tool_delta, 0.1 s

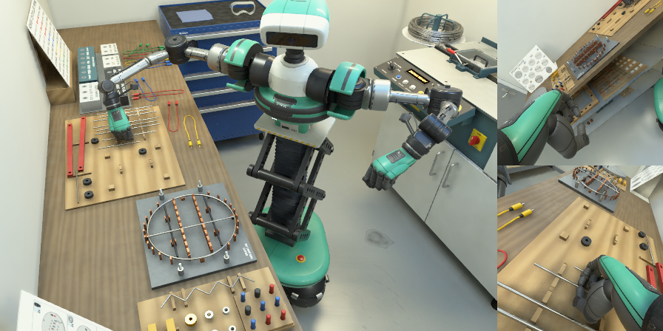R -461 952 1363, 13 96 26, 32 20 -92, 0, tips 18 37 105, 19 53 107, 7 43 71, -10 40 63, -21 39 57. L 380 771 867, -1 100 -1, 97 1 24, 5, tips 18 -32 106, 18 -61 108, 6 -44 74, -10 -41 66, -22 -39 59. Base. Camera 965, 1 63 78, 100 -1 0

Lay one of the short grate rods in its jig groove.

R500500500t500503499i501496498m500500498r500500498l500500499 L500500500500500500501t500501500i500501500m500500500r500500500l500500499 B500500500
